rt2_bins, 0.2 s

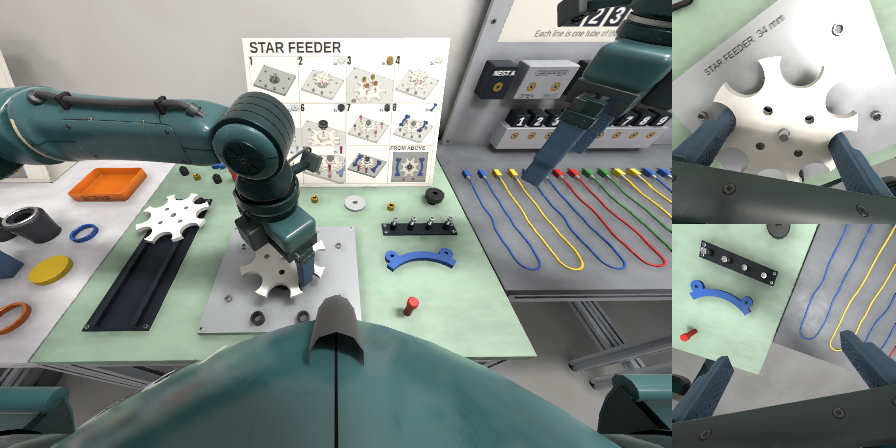R 371 -285 207, 2 1 -100, 57 -82 0, 110. L 320 83 58, 4 5 -100, -70 -71 -6, 95. Base. Head 0 49. Camera 107 0 377, 66 0 -75, 0 -100 0

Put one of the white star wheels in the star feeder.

0 128 128 128 128 128 128 0 128 127 125 123 133 128 56 128 128 128 128 128
